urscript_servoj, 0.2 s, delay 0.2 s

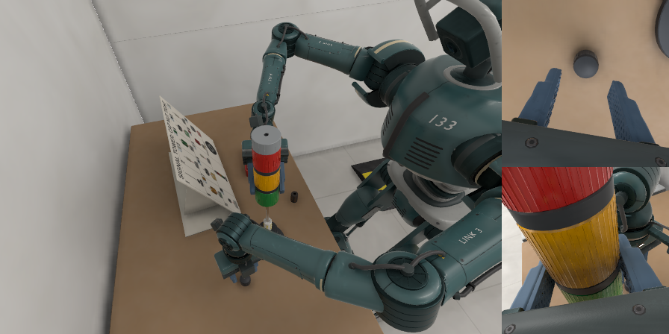R joints 103 44 -113 111 -5 13 -85, 470 15 272, 21 93 -30, 98 -22 1, 57. L joints 88 18 -105 65 -85 76 -30, 562 109 67, -1 1 -100, -97 -23 1, 48. Torso joints 393. Base. Camera 571 388 757, -12 -67 -73, -97 23 -5
servoj([1.8053, 0.7631, -1.9673, 1.9288, -0.0832, 0.2205, -1.4825]) # right
rq_move(124) # right
servoj([1.5326, 0.3154, -1.8285, 1.1406, -1.4888, 1.3202, -0.5193]) # left
rq_move(144) # left
set_torso([0.393])
set_base([0.000, 0.000, 0.0000])

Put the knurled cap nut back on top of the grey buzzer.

servoj([1.7824, 0.7661, -1.9654, 1.9287, -0.0659, 0.2160, -1.5208]) # right
rq_move(141) # right
servoj([1.5323, 0.3156, -1.8289, 1.1418, -1.4895, 1.3194, -0.5185]) # left
